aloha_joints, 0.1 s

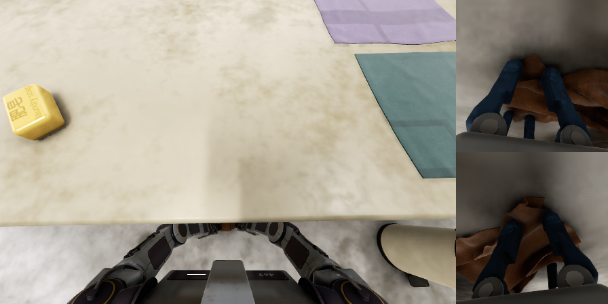R joints 29 -4 32 36 5 7 -112, 151 -59 19, 1 25 -97, -100 7 1, 21. L joints 29 -4 28 39 3 10 -108, 134 63 18, 1 -24 -97, 100 7 0, 21. Torso joints 19. Base. Head 0 69. Camera 216 0 1036, 36 0 -93, 0 -100 0
[0.501, -0.076, 0.486, 0.683, 0.058, 0.177, -1.883, 0.29, 0.502, -0.073, 0.560, 0.634, 0.090, 0.125, -1.948, 0.30, 0.019, 0.000, 0.000, 0.000, 0.002, 1.200]

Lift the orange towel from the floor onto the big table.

[0.454, -0.096, 0.480, 0.585, 0.054, 0.132, -1.886, 0.29, 0.450, -0.102, 0.553, 0.521, 0.085, 0.074, -1.952, 0.30, 0.019, 0.000, 0.000, 0.000, 0.003, 1.200]
